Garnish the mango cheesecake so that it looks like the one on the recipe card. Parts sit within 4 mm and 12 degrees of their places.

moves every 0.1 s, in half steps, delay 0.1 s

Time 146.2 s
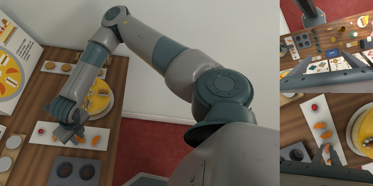C556 R462697315500600500556500583027e499602386 L436595205500600500482500402128e441565129

hold
hold
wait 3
R500488500
R500474500500498500500
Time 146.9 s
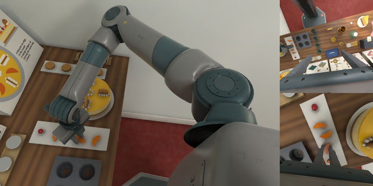C556 R462697315500600500556500583020e499602386 L436595205500600500482500402128e441565129

R501446498500488500500
R503418499500476500500
R501394503499464502500e500436512
R498384511500454500500e504426516
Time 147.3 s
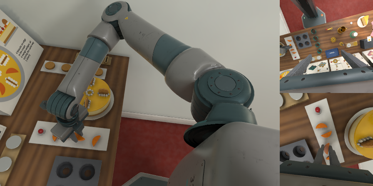C556 R462689315500600500550500587020e499599387 L435595205500600500482500402128e441565129

R497382526500448500500e516422521
R497388545500446500500e532426525
R497410561500446500500
R496438579500446500500
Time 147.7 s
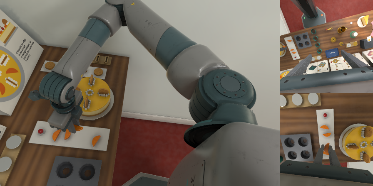C556 R461670321499600500521500598020e504585392 L435596205500600500482500402128e441565129

R494466589500446500500
R491486594500446500500
R490494593500446500500
R490496593501446498500
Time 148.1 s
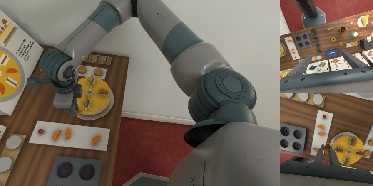C556 R460666333499600499496501600020e512582396 L436595205500600500482500402128e441565129

R491498592503446499500
R491498592502446501500e547492515
R491498583502446501500e539492513
R492496569500446500500e529488510
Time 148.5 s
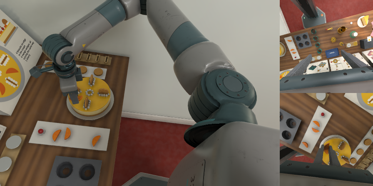C556 R458666347500600500468500595020e521581400 L435595205500600500482500402128e441565129

R495496548500446500500
R496494530500448500500
R500500516502454501500
R501506505502464501500
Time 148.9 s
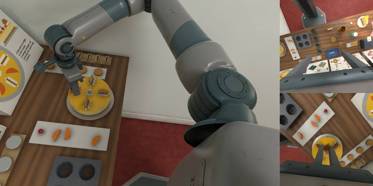C556 R457666355500600499440501580020e526580401 L436595205500600500482500402128e441565129

R503510499502476501500
R501510498
R501506498
hold
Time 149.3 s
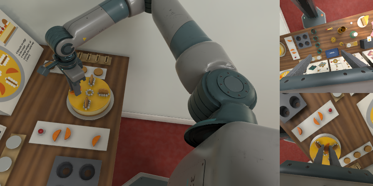C556 R457667355500600500432500574020e526580401 L436595205500600500482500402128e441565129

hold
hold
R502514497
R500532496
R498550496500498500500
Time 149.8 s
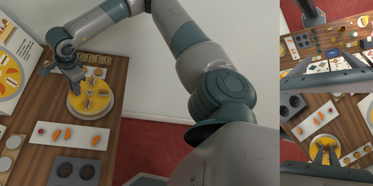C556 R457669355500600500432500573020e525581401 L436595205500600500482500402128e441565129

R499560497
R499562497
R502556497
R502542497
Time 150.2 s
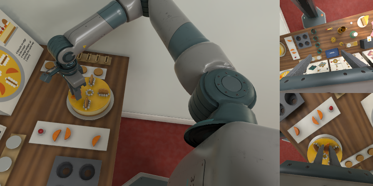C556 R456678355500600500431500573020e523585400 L435595205500600500482500402128e441565129

R502526497
hold
R501504498500500500508
hold
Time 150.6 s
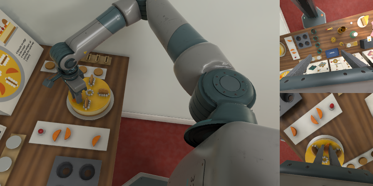C556 R456682355500600500431500573020e523586400 L436595205500600500482500402128e441565129

hold
hold
R504488498
R505474499
R504446498e509478505
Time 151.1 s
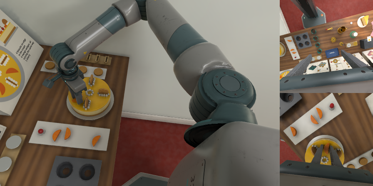C556 R456682355500600500431500573028e523586400 L436595205500600500482500402128e441565129

R504426498e509468505
R508424491
R515438479500496500500
R529460454500490500500
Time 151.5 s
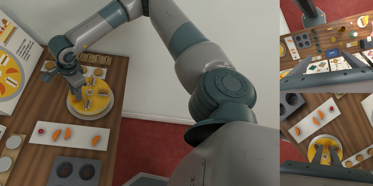C556 R457672354500600500431500573028e525582401 L436595205500600500482500402128e441565129

R545478427500482500500
R560490401500476500500
R570500383500472500500
R572520375500470500500e443518479
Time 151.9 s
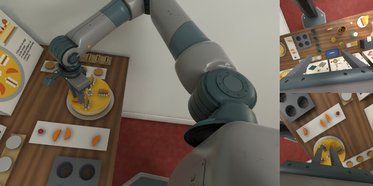C556 R464669343499600500425500566028e523582400 L436595205500600500482500402128e441565129

R573542371498468499500e428528472
R568568375498470499500
R562584386498472499500
R547588411498480499500
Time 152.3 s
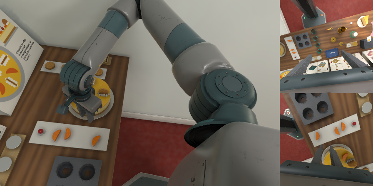C556 R473674327499600500416499554028e515585397 L436596205500600500482500402128e441565129

R535584439498486499500
R522564466
R513542485
R507522495
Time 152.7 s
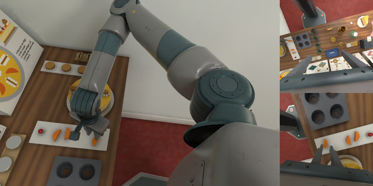C556 R479688315500600500411500546028e505596391 L435595205500600500482500402128e441565129

hold
hold
hold
hold
